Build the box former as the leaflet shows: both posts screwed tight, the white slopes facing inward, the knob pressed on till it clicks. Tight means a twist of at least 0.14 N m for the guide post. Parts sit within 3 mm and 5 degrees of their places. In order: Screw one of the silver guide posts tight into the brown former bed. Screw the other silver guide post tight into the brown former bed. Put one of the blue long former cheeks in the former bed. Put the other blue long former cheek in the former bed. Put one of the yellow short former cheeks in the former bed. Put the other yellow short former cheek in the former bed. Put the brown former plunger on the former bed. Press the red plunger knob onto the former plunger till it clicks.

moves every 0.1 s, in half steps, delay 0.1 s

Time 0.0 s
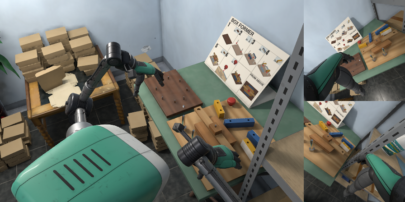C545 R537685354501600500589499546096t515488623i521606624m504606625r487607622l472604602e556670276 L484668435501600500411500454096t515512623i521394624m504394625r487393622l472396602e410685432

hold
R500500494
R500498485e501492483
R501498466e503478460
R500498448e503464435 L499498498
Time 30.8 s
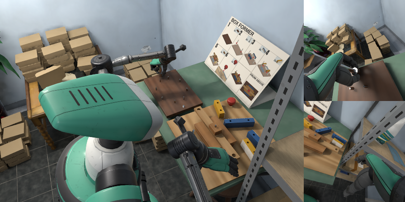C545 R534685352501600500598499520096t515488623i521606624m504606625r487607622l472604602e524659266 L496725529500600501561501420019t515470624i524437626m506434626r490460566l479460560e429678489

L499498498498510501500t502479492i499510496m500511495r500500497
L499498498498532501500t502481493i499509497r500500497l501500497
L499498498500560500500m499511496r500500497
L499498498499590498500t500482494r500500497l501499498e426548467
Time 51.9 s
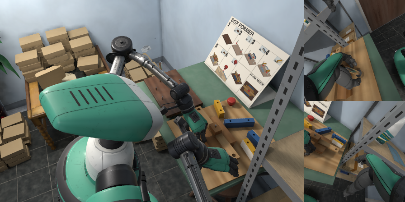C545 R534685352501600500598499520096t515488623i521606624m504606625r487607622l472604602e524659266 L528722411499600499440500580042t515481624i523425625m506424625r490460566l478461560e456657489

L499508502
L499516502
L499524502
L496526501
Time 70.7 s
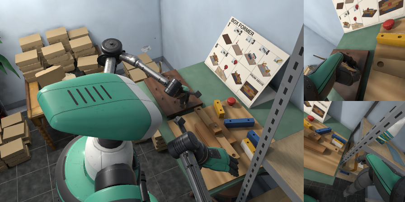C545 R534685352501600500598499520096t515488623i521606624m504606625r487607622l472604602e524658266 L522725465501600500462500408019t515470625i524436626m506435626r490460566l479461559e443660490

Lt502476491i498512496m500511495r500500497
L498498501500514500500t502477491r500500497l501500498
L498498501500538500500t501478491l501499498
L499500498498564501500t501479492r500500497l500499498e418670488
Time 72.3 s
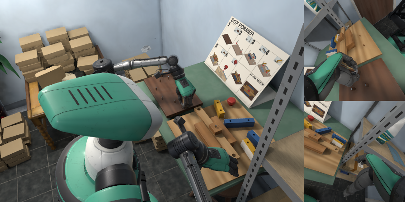C545 R534685352501600500598499520096t515488623i521606624m504606625r487607622l472604602e524658266 L522725465499600500457500590017t515468624i523438625m507436625r490458556l478458551e430684488

L501498502498626501500e631348494
L502498499498626501500e633396477
L501498498498626499500e618432469
L499500498498626499500t502479492r500499499
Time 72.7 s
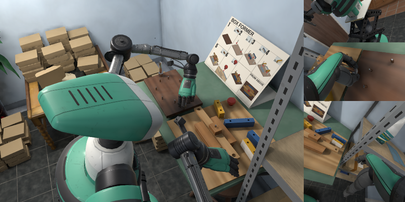C545 R534685352501600500598499520096t515488623i521606624m504606625r487607622l472604602e524658266 L522725466499600500541500591017t515468624i524437625m507436625r490458556l478458551e454655489

L499498498500612500500
L499498498501588502500t502480493i498510496m499510496
L499498498500554500500t501490497i499505498m500505498
L499498498500524500500t499500500i501500500m500499500r500501500
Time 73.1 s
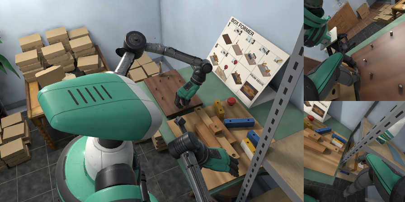C545 R534685352501600500598500520096t515488623i521606624m504606625r487607622l472604602e524658266 L522725465499600500590501543017t516469624i523438625m506437625r490457556l478458551e470649483

Lt499501500i500499500
Lt499501500i500499500m500498500
Lt499501500i499498500m500498500
Lt499502500i500497500m500496500
Lt499506500i500494500m500496500r500501502l500500502
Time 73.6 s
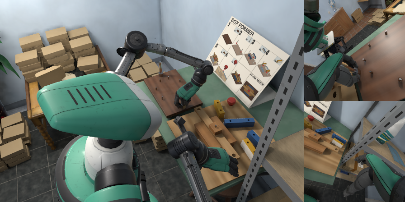C545 R534685352501600500598499520096t515488623i521606624m504606625r487607622l472604602e524658266 L522725465499600500593501538022t516471624i524435625m506434625r490458556l478458551e471648482

L498500501t499506500r500501506l501502505
Lt500504500i500497500m500498500r500501505l501503505
Lt500501500l501502505
L500500500500486500500r500500505l500500502
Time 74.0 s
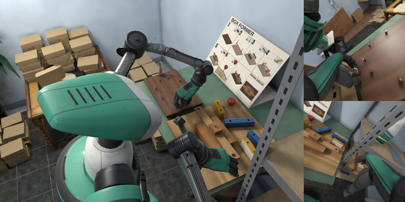C545 R534685352501600500598499520096t515488623i521606624m504606625r487607622l472604602e524658266 L522725465499600500593501538032t515477624i524430625m506430625r490460561l479460555e471648482

L500500500500462500500l500500502
L501500502500428500500l500500502
L499498502500400500500
L498498501502382499500
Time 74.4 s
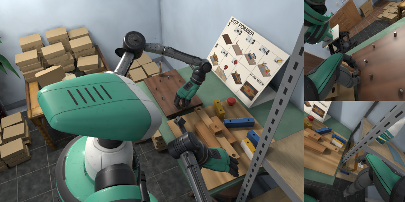C545 R534685352501600500598499520096t515488623i521606624m504606625r487607622l472604602e524658266 L522725465499600500585501553033t515477624i524430625m506430625r490460565l479460558e468650484

L496498499500376500500l500501501
L496498499500376500500
L498500499499382498500
L499500496499384498500
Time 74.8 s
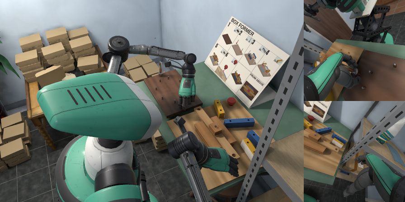C545 R534685352501600500598499520096t515488623i521606624m504606625r487607622l472604602e524658266 L522725465499600500520500598033t515477624i524430625m506430625r490460566l479461560e448659490

L501500496500380500500
L501498498500376500500
L500498500500374500500
L498498499500374500500
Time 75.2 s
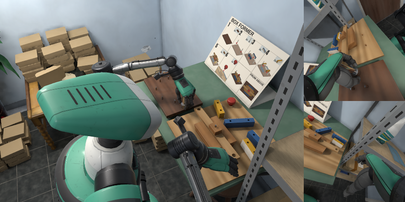C545 R534685352501600500598500520096t515488623i521606624m504606625r487607622l472604602e524658266 L522725465499600499441500581033t515477624i524430625m506430625r490460566l479461560e426689486

L498500499500376500500
L499500498502380501500
L499502498502384501500
L499500498502386501500
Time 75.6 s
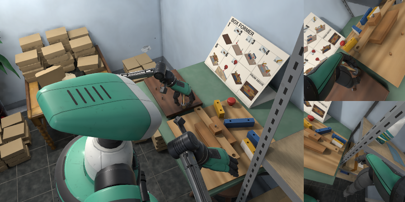C545 R534685352501600500598499520096t515488623i521606624m504606625r487607622l472604602e524658266 L522725465500600499400501508033t515477624i524430625m506430625r490460566l479461560e417698480

L499502498501390502500
L501502498501394502500t500499500i500501500m500501500
L501502502503406503500t500495500i500505500m500506500e605342549
L498498507503420503500m500510500
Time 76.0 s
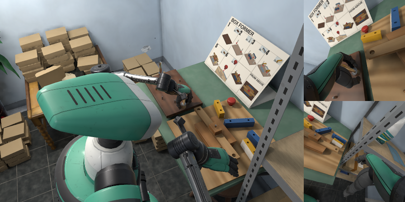C545 R534685352501600500598499520096t515488623i521606624m504606625r487607622l472604602e524658266 L522725465501600498423500436033t515477624i524430625m506430625r490460566l479461560e429686487

L497498505502448501500t500495500i500505500m500505500
Lt500496500i500505500m499500500
Lt500495500i500505500m500499499
Lt500499500i500501500m500502500
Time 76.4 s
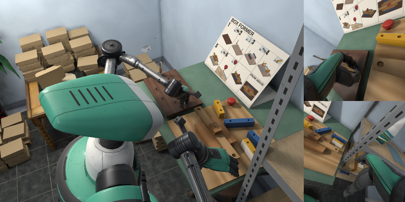C545 R534685352501600500598499520096t515488623i521606624m504606625r487607622l472604602e524658266 L522725465501600500461501408021t515472625i524436625m506435626r490460566l479461560e443661490

L500500500t501488496i499506497m500508497r500500499l500499498
L500500500500506500500t502477491i498512495m499513495r500500497l501500497
L500500500500528500500t503472489i498514495m499514494l501500497
L499498498498554501500t503472488m499514494r500500497l501499497e426644494
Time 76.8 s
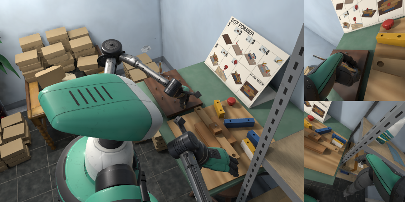C545 R534685352501600500598499520096t515488623i521606624m504606625r487607622l472604602e524658266 L522725465501600500460500408018t515469624i524438625m506437625r490460564l479461558e443662490

L499498498498578501500i498514495m500514494r500500497l501500497e408660474
L498500501500590500500t503473489l500500498e403622459
L498498501501600498500r500500497l500500498e412584454
L498498501499608498500e429548462
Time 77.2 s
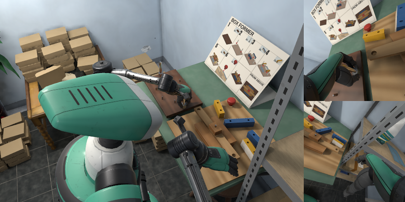C545 R534685353501600500598499520096t515488623i521606624m504606625r487607622l472604602e524658266 L522725465499600499422499437016t516468624i524438625m506437625r491460561l479461555e426688487

L498500501499614498500t502476490i497511496m499513494r500499497l500499498e456526475
L498500501500616500500t502477491m499512495l500499498e485504492
L498500501499620498500t501478492i498510497
L501500502499624498500r499499499l500499499
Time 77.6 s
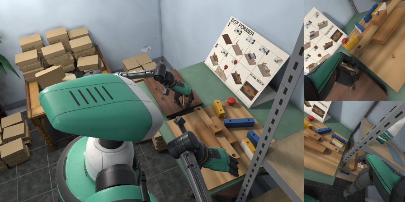C545 R534685352501600500598499520096t515488623i521606624m504606625r487607622l472604602e524659266 L522725465499600499400499499016t515469624i524438625m506437625r491459558l479460553e417694481

L501500502500626500500i499511496r499499499l500499499
L501500502500626500500
L501498502498628501500
L501498502499628502500i498510497m501510496r500499499e618342527
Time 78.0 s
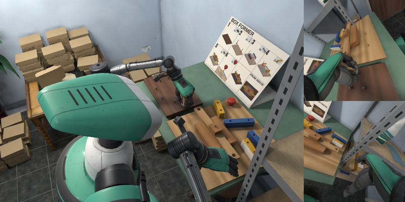C545 R534685352501600500598499520096t515488623i521606624m504606625r487607622l472604602e524658266 L522725465500600500441500581016t515469624i524439625m505438625r490458557l478458551e428685488

L501498502501626502500e630346503
L502498501501626502500
L502498499500628500500
L500498500500628500500
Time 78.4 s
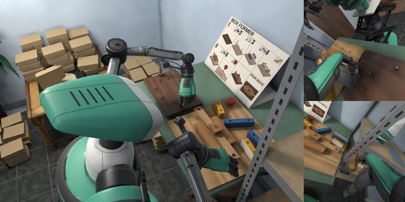C545 R534685352501600500598499520096t515488623i521606624m504606625r487607622l472604602e524659266 L522725465500600500524501597016t516469624i524438625m507437625r490457556l478458551e452658489

L499498498501618502500t500479492
L501498498503596503500e564468470
L499498498502568501500t499487496i499506498m499506497e542476478
L500498500502536501500t500498500i500501500m500501500
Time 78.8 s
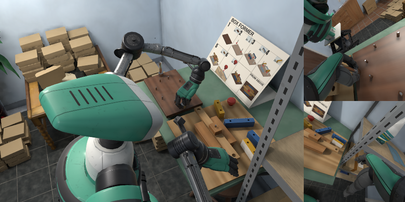C545 R534685352501600500598499520096t515488623i521606624m504606625r487607622l472604602e524659266 L522725465500600499586501551016t516469624i524438625m507437625r490457556l478458551e469650483

Lt499501500i500499500m500499500
Lt499501500i500499500m500498500
Lt499502500i500498500m500498500
Lt499502500i500498500m500498500
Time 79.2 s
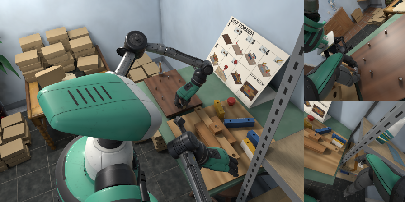C545 R534685352501600500598499520096t515488623i521606624m504606625r487607622l472604602e524658266 L522725465500600499593501537020t517470624i524436625m507436625r490457556l478458551e471648482

Lt499506500i499495500m500495500r500501502l500501501
Lt499505500i499495500r500501504l500501503
L498500501r500503505l500501503
Li500499500r500501506l501501505
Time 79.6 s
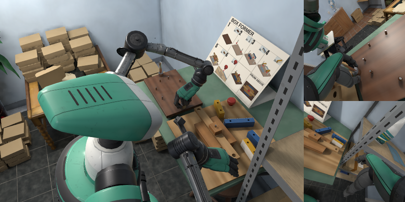C545 R534685352501600500598499520096t515488623i521606624m504606625r487607622l472604602e524658266 L522725465499600500593501537028t516474624i524432625m507431625r490458557l478459552e472648482

L498500501500490500500
L500500500500468500500r500499503l500500503
L500500500500440500500r500500502l500500502
L498500501500408500500r500500502l500500502
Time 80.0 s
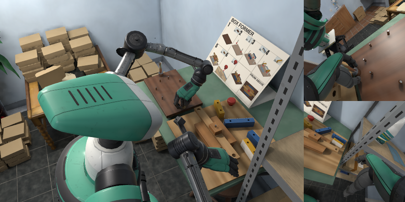C545 R534685352501600500598499520096t515488623i521606624m504606625r487607622l472604602e524658266 L522725465499600500589501545032t515477624i524430626m507430625r490459564l479460557e471648482

L496500501500386500500
L496500501500376500500r500500501l500501501
L496498501500376500500
L498498499500382500500
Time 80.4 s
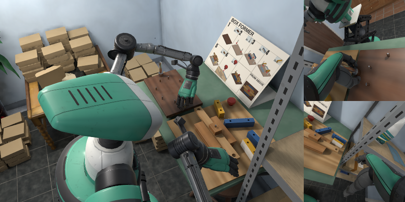C545 R534685352501600500598499520096t515488623i521606624m504606625r487607622l472604602e524658266 L522725465499600500547500588032t515477624i524430626m507430625r490459565l478460559e456654488

L499500496500388500500
L501500496500386500500e391666483
L501500496500378500500e402652461
L498500501500374500500e412610454
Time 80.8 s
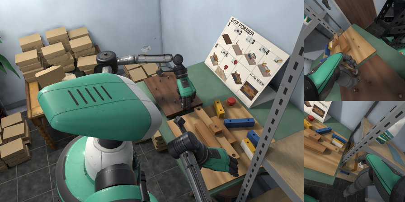C545 R534685352501600500598499520096t515488623i521606624m504606625r487607622l472604602e524658266 L522725465499600500459500591032t515477624i524430626m507429625r490460566l478461559e433679489

L498496501502374499500
L496502499502376501500
L501498498502378499500
L501500498500382500500e503514495
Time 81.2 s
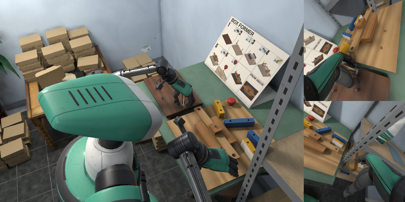C545 R534685352501600500598499520096t515488623i521606624m504606625r487607622l472604602e524659266 L522725465499600499404499527032t515477624i524430626m507429625r490460566l478461559e418696481

L501500498500386500500e531496514
L502500499502390501500
L501502498502398501500
L501502498501404502500t500497500i500504500m500503500
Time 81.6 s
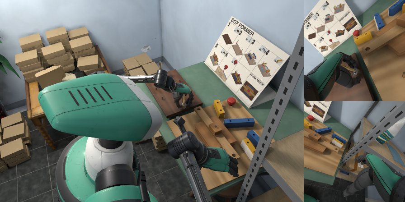C545 R534685352501600500598499520096t515488623i521606624m504606625r487607622l472604602e524659266 L522725465501600498409500458032t515477624i524430626m507429625r490460566l478461559e422695483

L499500502501416504500t500495500i500505500m500505500
L498498507503434503500i500506500m500505500
L497498505502462501500t500496500i500506500m500505500
Lt500496500i500505500m500505500
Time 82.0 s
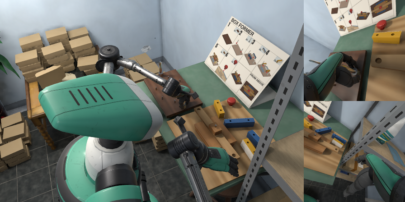C545 R534685352501600500598499520096t515488623i521606624m504606625r487607622l472604602e524658266 L522725465501600500455500411024t515473624i524435626m507434625r490460566l478461559e441665491

Li500501500m500501500
Lt500495499i499504499m500503499
Lt501483494i498510496m499508496r500500498l501499498
L498500501500514500500t502474490i498514495m499513494r500500497
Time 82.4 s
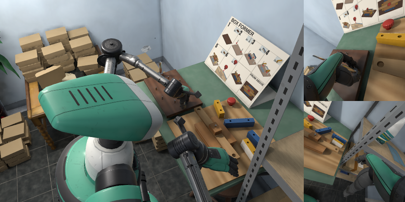C545 R534685352501600500598499520096t515488623i521606624m504606625r487607622l472604602e524659266 L522725465501600500461500408020t516471625i524437626m507436626r490460566l478461559e443660490

L499500498500536500500i498514495l501499497
L499498496498562501500t502473490i498515495m499513495r500500497e420660489
L499500496498582501500r500500497l500500498e405658466
L494500502499592498500t503475490m500514494l500500498e403626450
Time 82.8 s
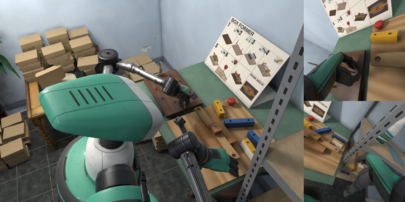C545 R534685352501600500598500520096t515488623i521606624m504606625r487607622l472604602e524659266 L522725465500600500447500415016t516469624i524439625m506437625r490460563l479460557e435677490

L496498501501602498500t502477491i497513495m500512495r500500497l500500498e415584449
L497500503501610498500t502480493i497511496m500511496l500499498e437550461
L499500502500616500500t501482494m500510496r500499497l500499498
L497500503499618498500t501483494i498510496l500499498
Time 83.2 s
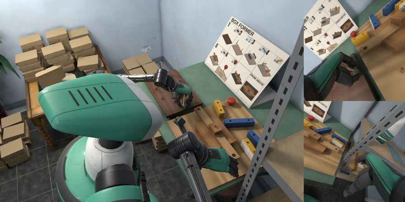C545 R534685352501600500598500520096t515488623i521606624m504606625r487607622l472604602e524658266 L522725465499600499406499465016t516468624i524439625m506437625r490460560l479460554e419696481

L499500502498620499500i499510497r500499498l500499498
L499500502498624499500t500484495m499509497
L501500502498626499500t500482494i498511497m499510496r499499499
L501500502498628499500t501480493i498511496m499511496
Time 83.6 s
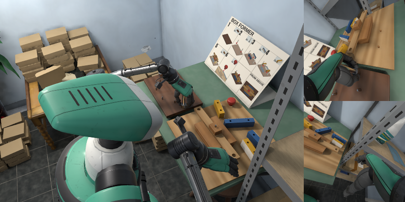C545 R534685352501600500598499520096t515488623i521606624m504606625r487607622l472604602e524658266 L522725465499600500416499554016t516469624i524439625m507437625r490459557l478458551e422693484

L501500504498626501500m500510496r500499499
L502498506500622500500t501480493m500509496r500499499e618322521
L502498506500620500500e629344495
L502500501498624501500
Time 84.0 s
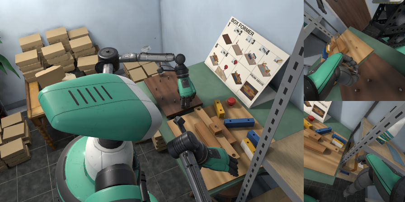C545 R534685352501600500598499520096t515488623i521606624m504606625r487607622l472604602e524658266 L522725465499600500487500599016t516468624i524439625m506436625r490458556l478458551e440667491

L502500499498626501500
L502500499500626500500t499480493i497513496m500511496
L502498499500614500500m500510496
L502498499501592502500t494480493i497514496
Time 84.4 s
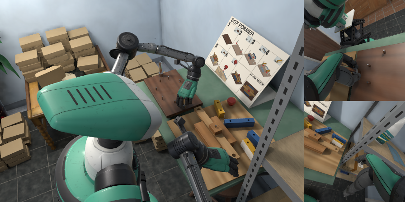C545 R534685352501600500598499520096t515488623i521606624m504606625r487607622l472604602e524658266 L522725465500600500566500575015t521468624i524438625m506438625r490457556l478458551e464651485

L500500500501560502500t495490497i499508498m500505498
Lt498500500i501501499m500499500
L499500502500508500500t498501500i500501499m501498500
Lt498502500i500500499m501496500
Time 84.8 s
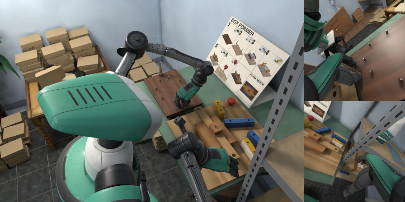C545 R534685352501600500598499520096t515488623i521606624m504606625r487607622l472604602e524658266 L522725465499600500592501539015t524468624i524437626m505439625r490457556l478458551e472648482

Lt498502500i500499500m501497500
Lt499503500i500498500m500497500
L500500500t497506500i500493500m500494500r500500503l500502502
Lt495505500i499494500m500495500r500501504l501502503
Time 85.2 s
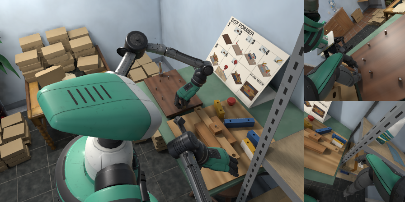C545 R534685352501600500598499520096t515488623i521606624m504606625r487607622l472604602e524658266 L522725465499600500593501537021t522471624i525435626m506434625r490457556l478458551e472648482

Lr500502507l501502505
Lt496502500l500500504
L500500500500490500500r500500504l500500502
L500500500502474499500r500500502l500500502
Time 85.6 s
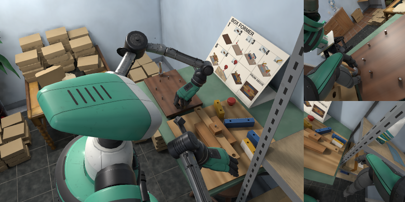C545 R534685352501600500598499520096t515488623i521606624m504606625r487607622l472604602e524658266 L522725465499600500593501537032t517476624i524429626m506430625r490459562l479461556e472648482

L498500501502454499500r500500502
L498498501500432500500l500500502
L498498501500418500500r500500502l500500502
L498500501500414500500
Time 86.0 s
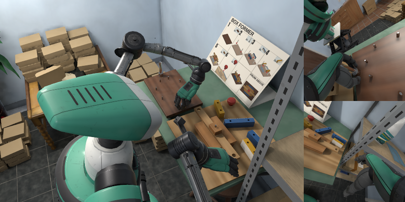C545 R534685352501600500598499520096t515488623i521606624m504606625r487607622l472604602e524658266 L522725465499600501582500557032t516477624i524429626m506429625r490459565l479461558e467650484

L498500499500424500500t500496500i500506500m501505500
L499500498498440499500t500490500i500512500m501511500
L499500498498460499500t499489500m500511500
Lm500505500
